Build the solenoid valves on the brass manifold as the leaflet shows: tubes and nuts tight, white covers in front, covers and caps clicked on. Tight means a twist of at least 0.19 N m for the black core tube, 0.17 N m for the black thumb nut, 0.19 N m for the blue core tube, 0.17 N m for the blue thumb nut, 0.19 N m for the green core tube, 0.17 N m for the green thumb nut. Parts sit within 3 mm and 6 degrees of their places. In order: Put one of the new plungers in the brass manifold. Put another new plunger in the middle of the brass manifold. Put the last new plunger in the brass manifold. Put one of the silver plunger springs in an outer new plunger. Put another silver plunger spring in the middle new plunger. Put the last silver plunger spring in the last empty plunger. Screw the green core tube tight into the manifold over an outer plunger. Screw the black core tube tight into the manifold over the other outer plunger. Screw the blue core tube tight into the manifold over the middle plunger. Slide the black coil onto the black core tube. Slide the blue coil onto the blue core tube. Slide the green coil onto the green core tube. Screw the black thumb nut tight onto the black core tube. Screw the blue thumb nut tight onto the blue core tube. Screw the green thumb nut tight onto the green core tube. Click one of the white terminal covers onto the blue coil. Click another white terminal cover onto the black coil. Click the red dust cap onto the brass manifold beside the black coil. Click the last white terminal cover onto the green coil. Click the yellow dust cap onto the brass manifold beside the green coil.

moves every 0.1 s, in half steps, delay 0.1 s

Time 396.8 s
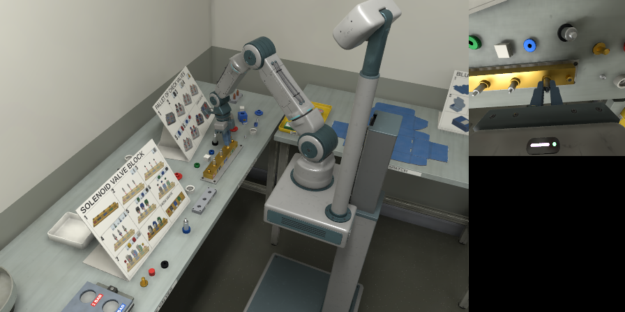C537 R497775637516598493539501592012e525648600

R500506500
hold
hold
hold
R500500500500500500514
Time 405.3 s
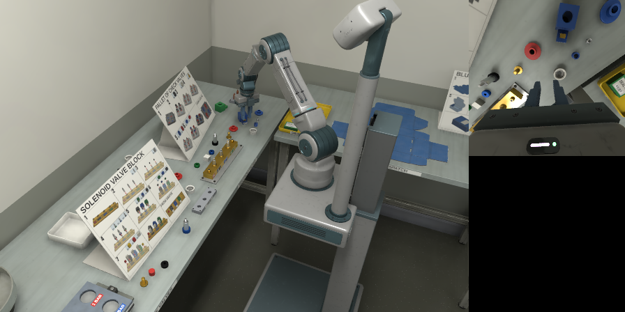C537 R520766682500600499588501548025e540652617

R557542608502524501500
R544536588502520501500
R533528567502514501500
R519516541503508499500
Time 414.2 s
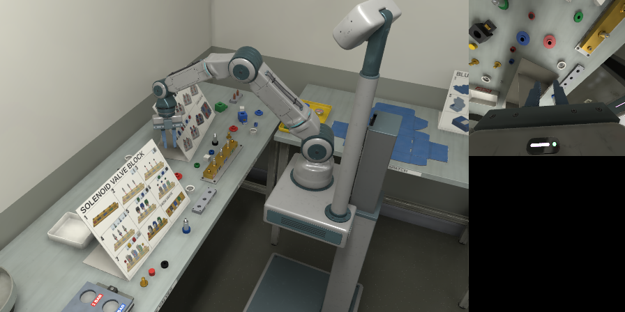C537 R441740582505597475598501521025e512645568

B545500500
B555500500
B560500501
B559500501
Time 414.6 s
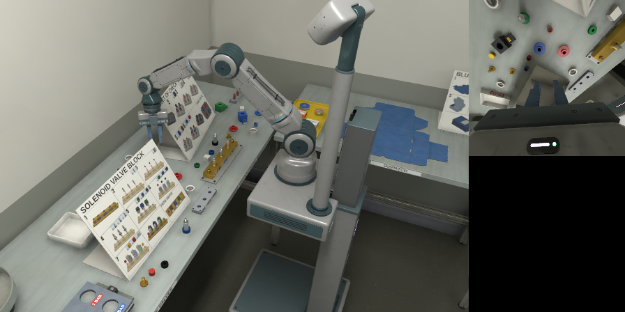C537 R423740590505597475598501521025e497645575

B552500501
B540500500
B524500500
hold
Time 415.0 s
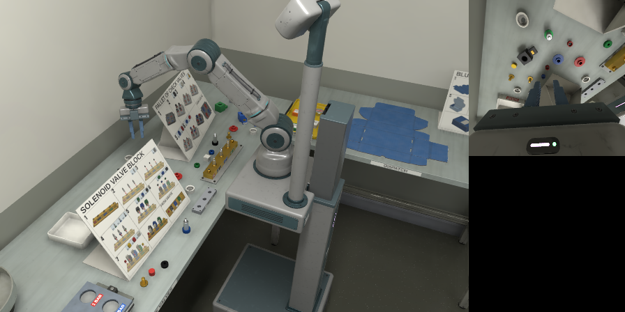C537 R405740598505597475598500521025e478645584

hold
hold
hold
hold
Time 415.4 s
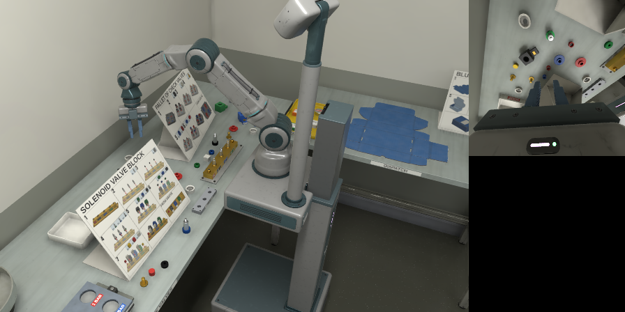C537 R405740598505597475598501521025e476645585

hold
R497510480498496499500
R490526456494490498500
R480546420491484497500
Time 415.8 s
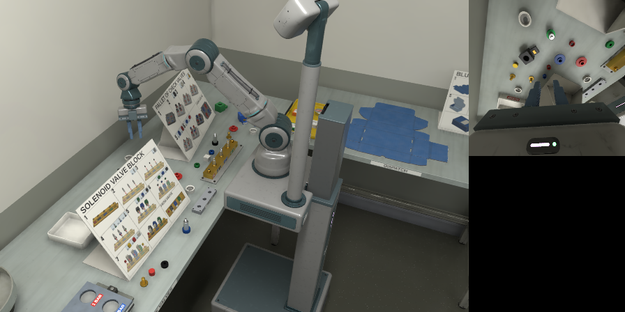C537 R404741596506596474597500522025e475646585

R474558395489480496500
R472568377486476497500
R473574369485474495500
R474578367485474495500
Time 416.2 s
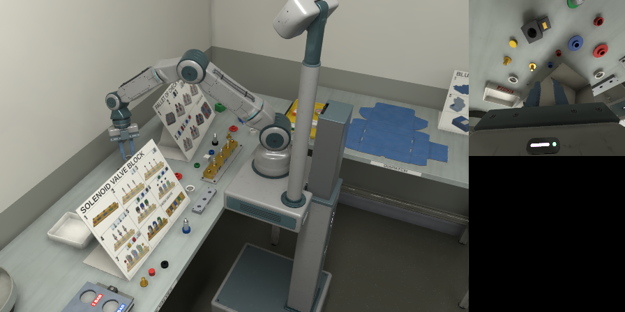C537 R399754574513594467593500537025e468653580

R471580368486474493500
R472574373486474493500
R475568387486476493500
R482552415489482494500
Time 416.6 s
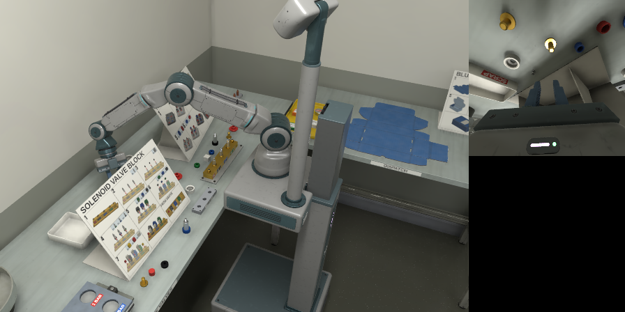C537 R393769547525589462584500554025e456671572

R490536445492488497500
R495516473
R499506491
R498498499500500500500
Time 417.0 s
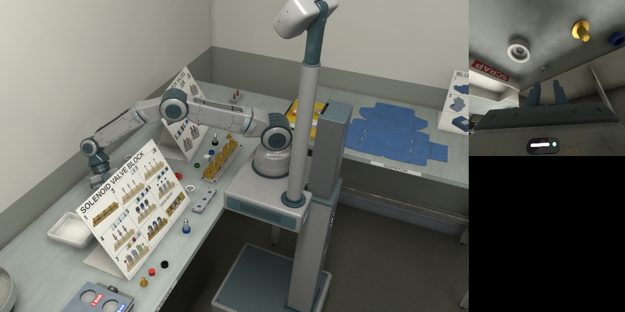C537 R391776537530587460580500560025e451684567

hold
hold
R497506501514516509500
R494510500525530518500
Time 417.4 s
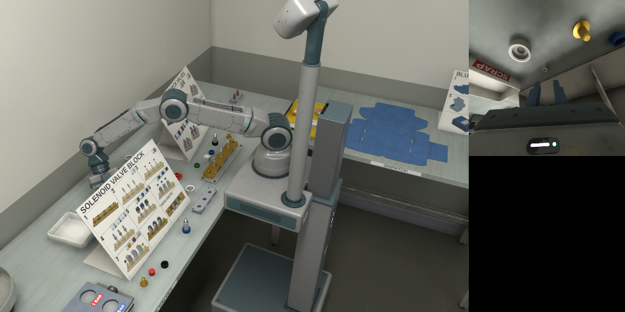C537 R391776537529587460580500559025e451684567

R496518499522526515500
R498530499514516509500
R497542503
R498538499
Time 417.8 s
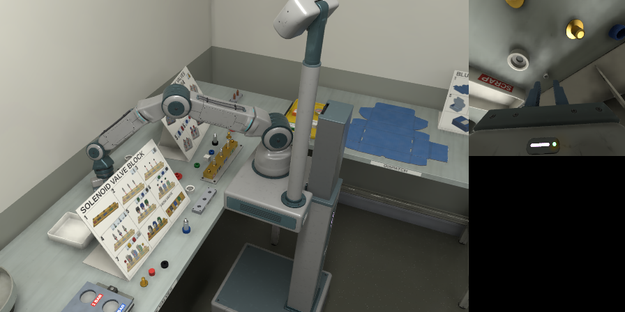C537 R390781537515594469589501546025e454677562

R503528499
R502516501500500500475
hold
hold
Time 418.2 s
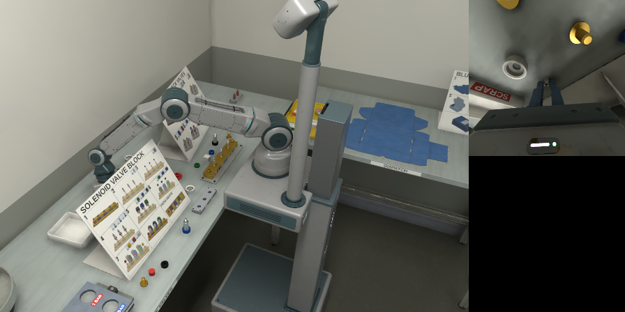C537 R390786537515594469589501545011e453680562

R500500500
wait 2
R501488498
R502472501
R502450507
R507436517
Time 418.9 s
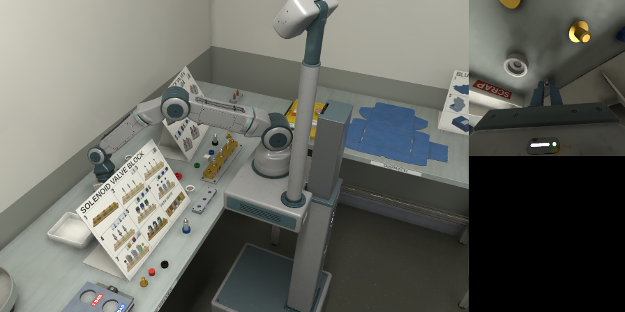C537 R390783537515594469589501545011e453678562

R516426538500498500500
R529424561500496500500
R538428588501496498500
R544432607501496498500
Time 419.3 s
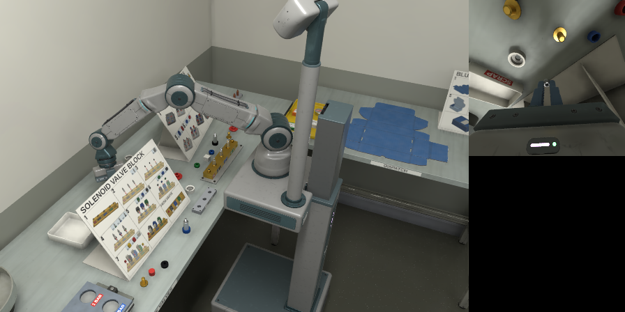C537 R393770544515594470588501547011e458667566

R548436615501494498500
R552436615500494500500
R564446606500494500500
R580460597501494498500
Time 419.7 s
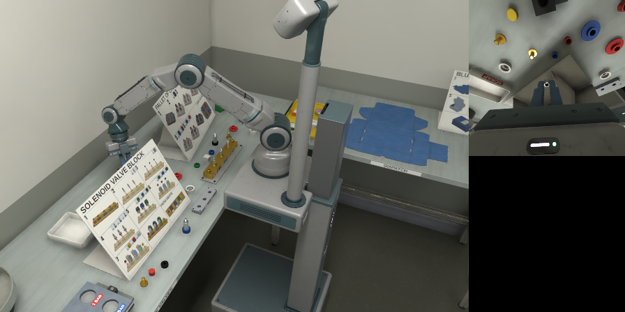C537 R403756566516594470587501550011e467654576

R600484581501494498500
R614502567501494498500
R624518556501494498500
R628524553501494498500
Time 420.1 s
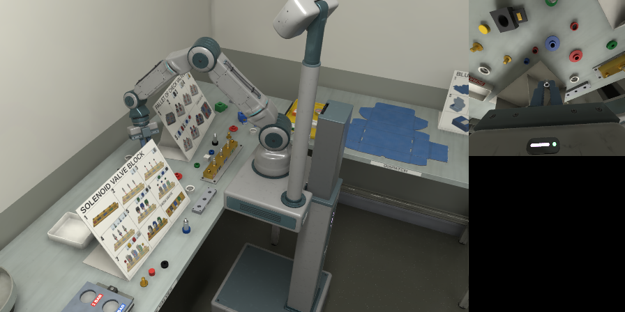C537 R422752584517594471585501553011e479642583

R631530550498494499500
R634530547500494500500
R637534543501494498500
R637534539501494498500
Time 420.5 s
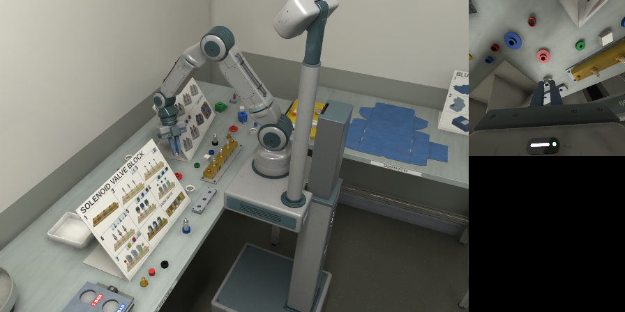C537 R449757594518594471583501556011e490634588

R625534537501496498500
R612530532500496500500
R587524525500496500500
R562516518
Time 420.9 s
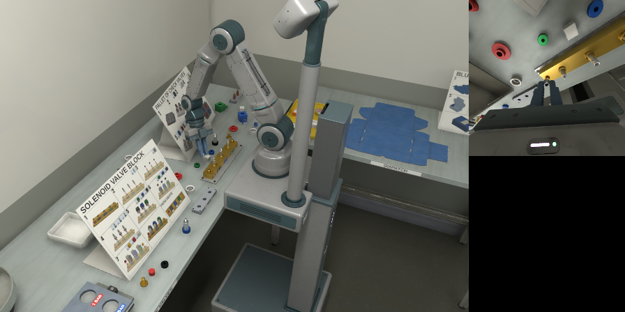C537 R475764601519594472581501559011e497631594

R530508511501498498500
R509502503
hold
hold
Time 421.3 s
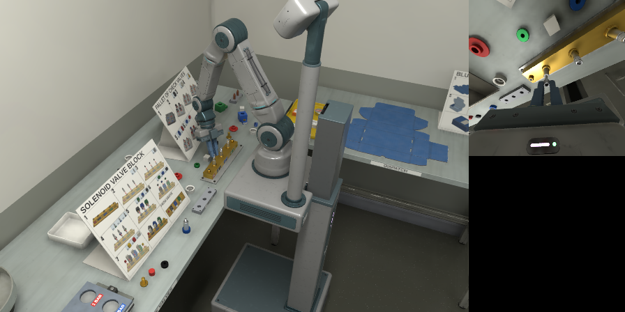C537 R484766603520594472580501560011e499631596

hold
R499502502
R499506502
R499508502
R499510502
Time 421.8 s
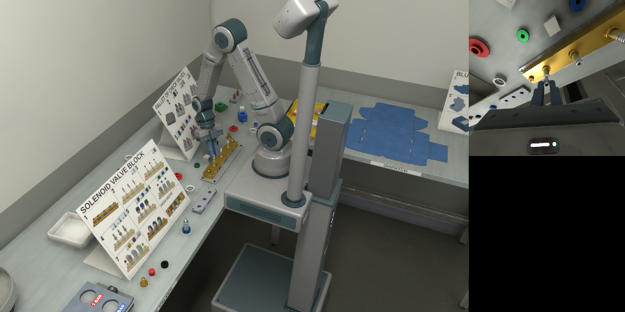C537 R483767604520594472580501560011e499631596

R500512500
R500512500
R500510500
R500508500
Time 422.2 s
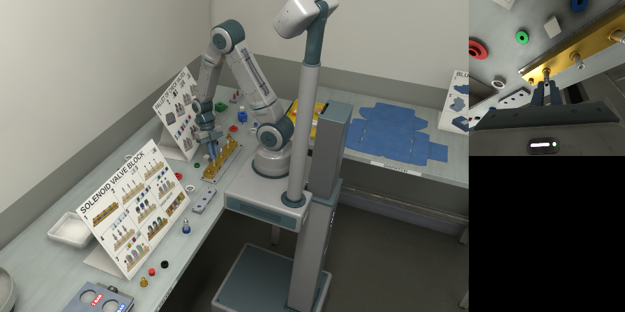C537 R483769604520594472580501560011e497633597

hold
hold
hold
R499500502500500500514
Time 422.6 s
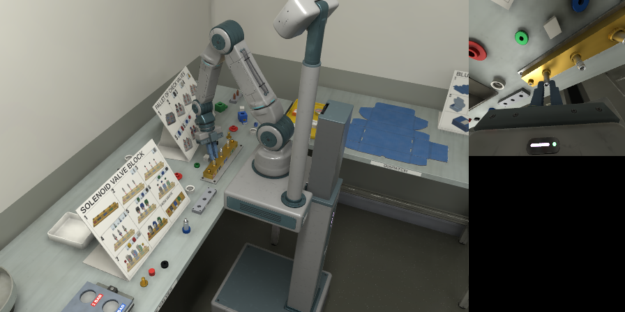C537 R483770604520594472580501560011e496633598

hold
R500502500
hold
R494492498502502501500
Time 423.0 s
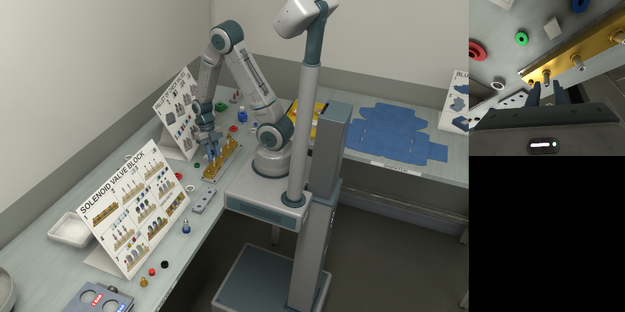C537 R483770604520594472580501560025e496634598

R485478499503504503500
R462460499507510505500
R435440502510518508500
R404430501516526510517
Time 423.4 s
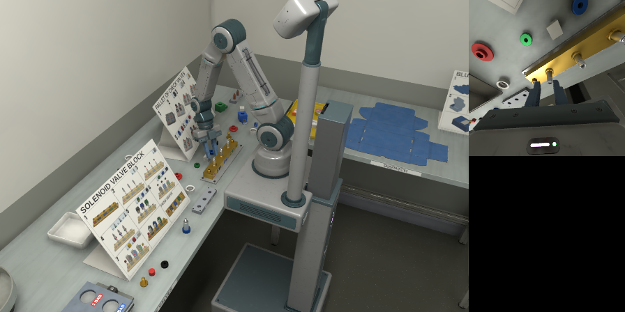C537 R480766604518595474582501557025e499631595

R379428501521532512500
R361438501526536511500
R351452506526538511500
R350470509526538510500
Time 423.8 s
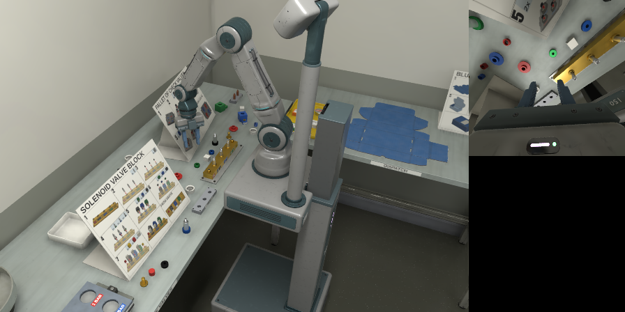C537 R456752604506599485592500539042e502627585

R352484514529538508500
R363508520528536506500
R376540525526534505500
R398570529522528504500
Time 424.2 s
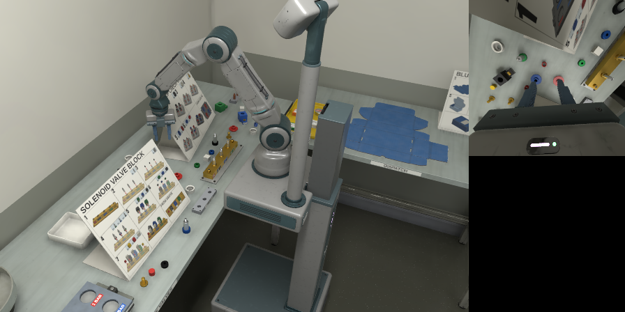C537 R427748607499600504599500513042e489634577

R422586527518522502500
R452582521513516500500
R474564512
R491540507
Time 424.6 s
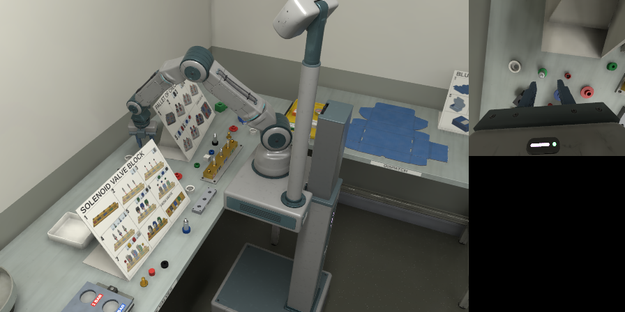C537 R409763612501599516600500496042e471649573

R499518504
hold
hold
hold
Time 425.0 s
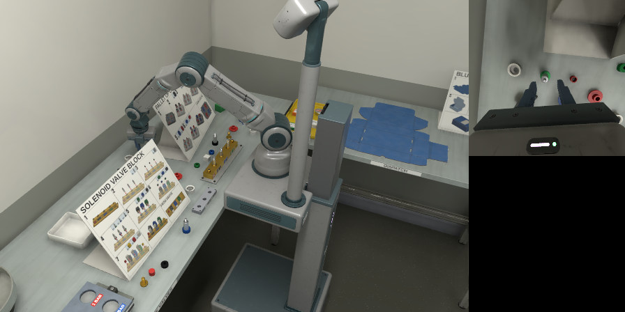C537 R408768612500599517600500496042e468653573

R498504506502518501500
R495512509502532501500
R493528508500528500500
R495540507500516500500
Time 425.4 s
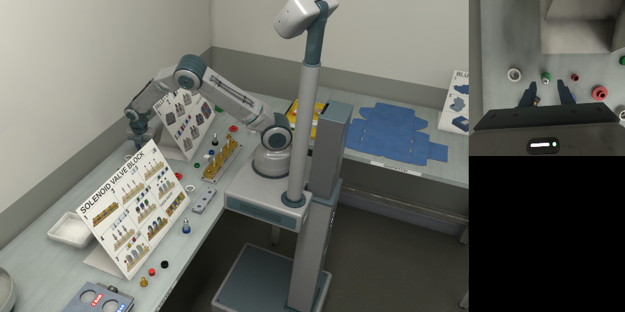C537 R407770614502598518598501482042e466655572

R501552504
R502556501
R501556498
R500548500
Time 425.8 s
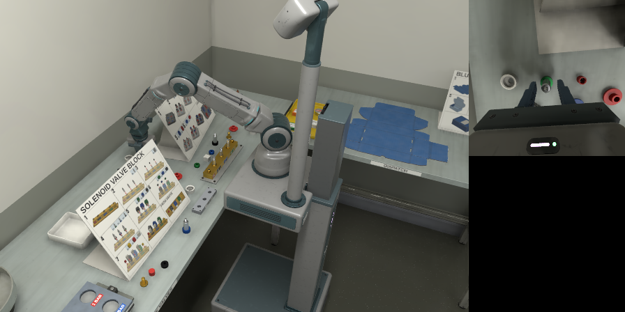C537 R407781614503598518597501478042e462661573

R500534500
R500518500
hold
hold
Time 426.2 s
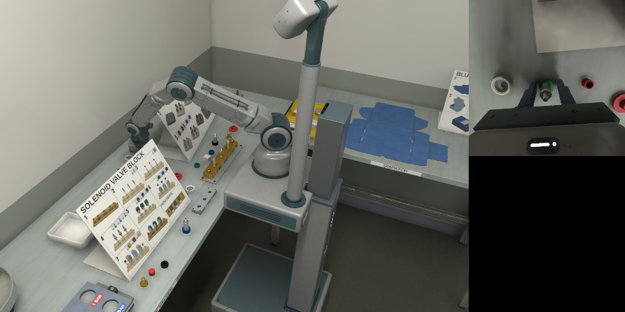C537 R407787614503598518597501478042e459666573

R500498500500500500475
hold
R500500500
hold
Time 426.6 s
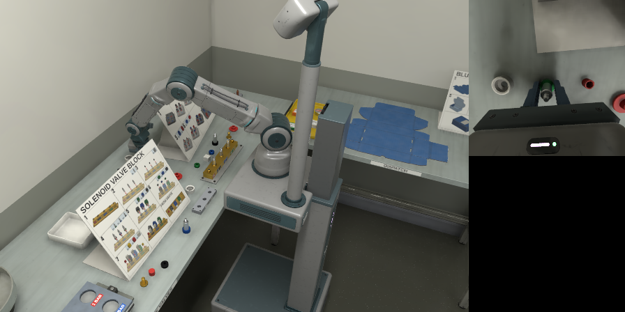C537 R407787614503598518597501478029e459666573

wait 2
R500486500
R500470500
R499446502
R501428503
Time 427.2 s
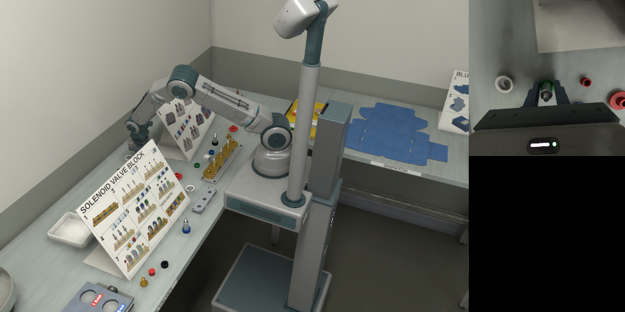C537 R407783614503598518597501478029e460664573

R503412499500496500500
R508406495498488499500
R519398483498472499500
R530390477500456500500
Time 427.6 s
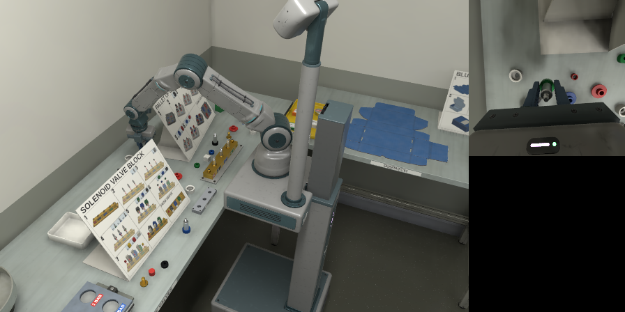C537 R408765614502598517599501483029e467654572

R546388474500434500500
R562394482501416498500
R580410503501402498500
R591428520501394498500
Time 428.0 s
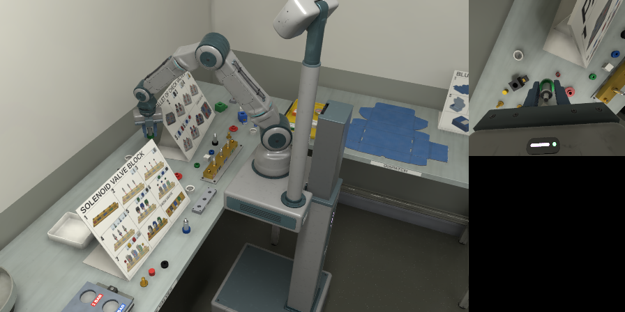C537 R418743609493598516594501533029e485636572

R590462539501394498500
R583492552501398498500
R573520563498404499500
R567538567498408499500
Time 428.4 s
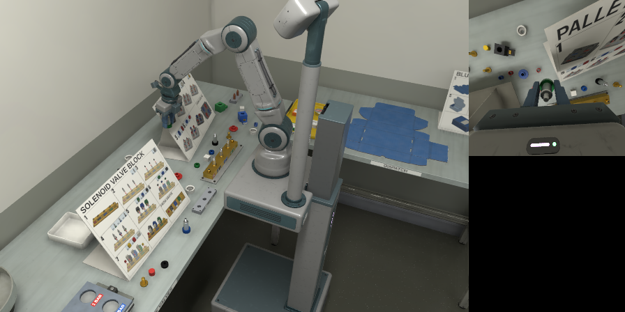C537 R436737617484598508547500588029e507625582

R567552573500410500500
R569560574501408498500
R568558569500414500500
R555546554500432500500
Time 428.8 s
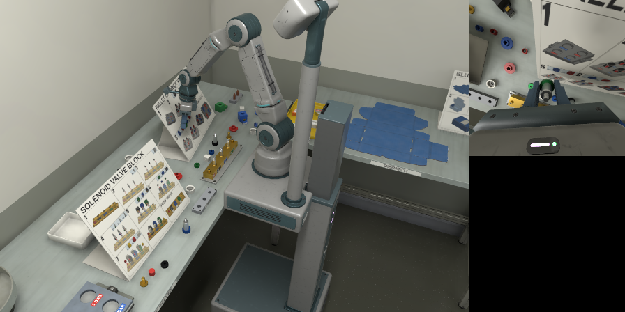C537 R450747632483599497485501599029e511626596

R536530536502454501500
R515514516502476501500
hold
hold
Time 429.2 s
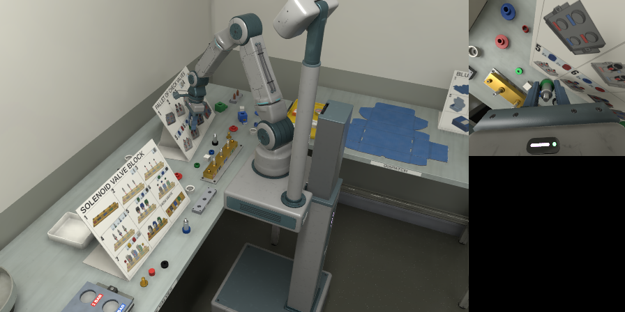C537 R457753638484598492458500591029e512629607

R502498501
B495500500
B484500500
B469500500
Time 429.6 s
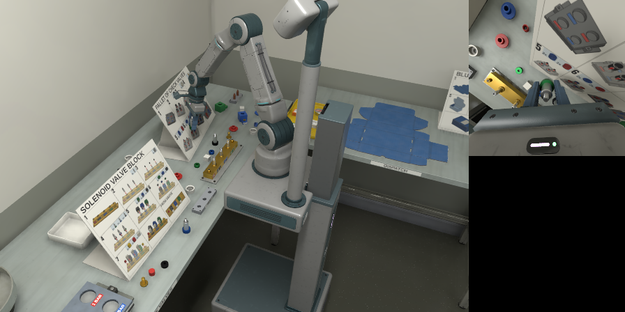C537 R458753638484598492458500591029e513629606

B456500500
B446500500
B439500500
B436500500
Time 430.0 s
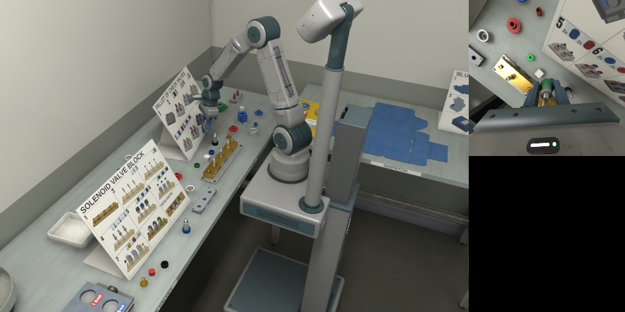C537 R475753630484598492458500591029e527629600

B437500500
B443500500
B452500500
B464500500
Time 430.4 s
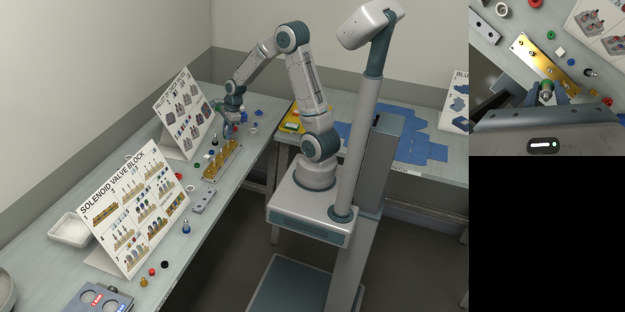C537 R498753620484598493458500591029e551629589

B478500500
hold
hold
hold
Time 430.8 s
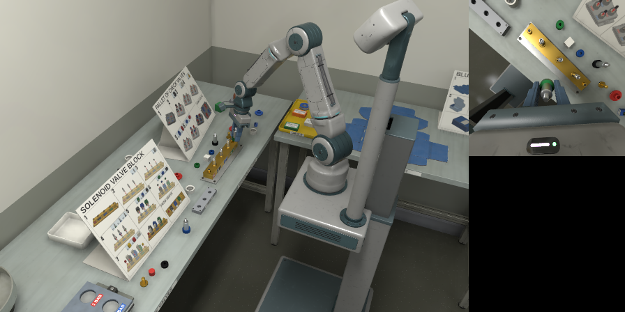C537 R505753617484598493458500591029e560629585

R500500500
hold
hold
R496508511500484500500
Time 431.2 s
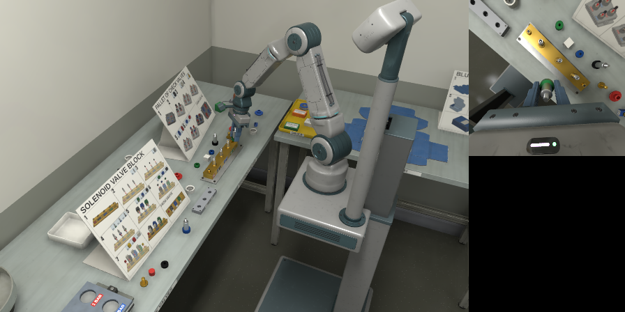C537 R504753617484598493458500591029e560629585

R490516526500466500500
R484530545500442500500
R476538559500424500500
R474544567500414500500
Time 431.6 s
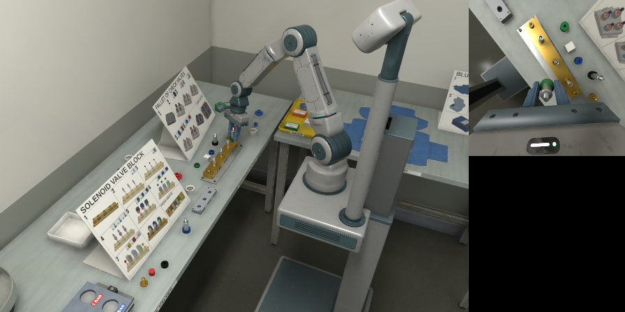C537 R502757623487598488433500575029e558633592

R473542569500414500500
R480534556500430500500
R486522538502452501500
R494510517501476503500
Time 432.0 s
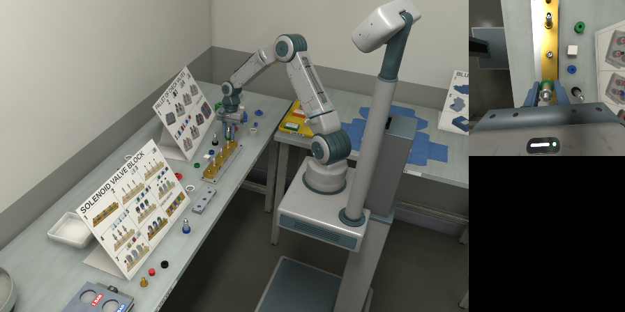C537 R497765636496598483404501529029e554646608

R498504506
R499500502500498500500
hold
hold
